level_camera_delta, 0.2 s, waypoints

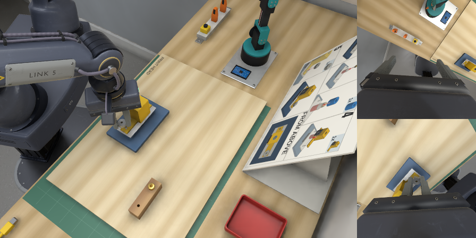R -153 615 395, 0 100 0, -98 0 -22, 20. L 59 438 786, 0 100 0, -19 0 -98, 110. Base. Camera 1459, -2 84 55, 100 2 0

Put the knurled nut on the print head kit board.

R473495484500532500480 L500500500500500500500 B500500500
